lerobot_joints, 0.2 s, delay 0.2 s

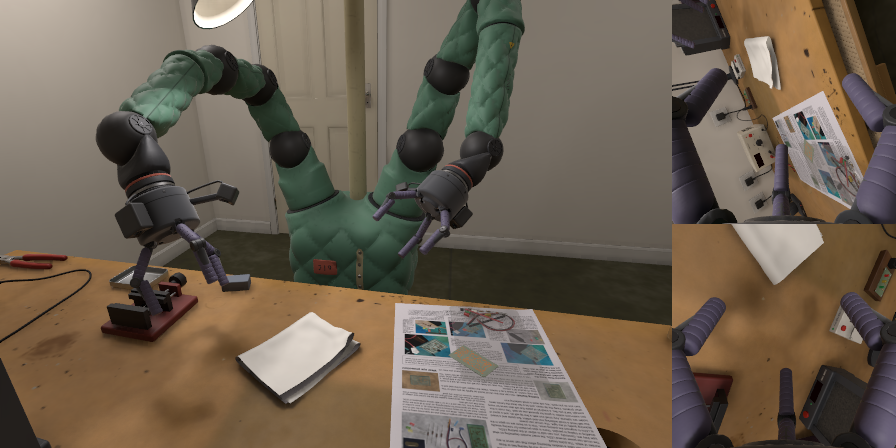R joints -4 14 54 46 15 49 20, 664 -53 856, 28 52 -80, 36 72 59, 102. L joints 25 -7 19 137 -86 -35 138, 431 183 849, 65 -54 -53, -64 -2 -76, 102. Torso joints 30. Camera 1033 260 1120, -89 -28 -36, -28 96 -4
{"right_j1.pos": -3.9, "right_j2.pos": 14.4, "right_j3.pos": 54.1, "right_j4.pos": 45.9, "right_j5.pos": 15.2, "right_j6.pos": 49.2, "right_j7.pos": 19.7, "right_grip.pos": 100, "left_j1.pos": 24.7, "left_j2.pos": -7.0, "left_j3.pos": 19.4, "left_j4.pos": 136.8, "left_j5.pos": -85.7, "left_j6.pos": -34.7, "left_j7.pos": 138.5, "left_grip.pos": 100, "t1.pos": 30.2}

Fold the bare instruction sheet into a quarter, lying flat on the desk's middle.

{"done": true}
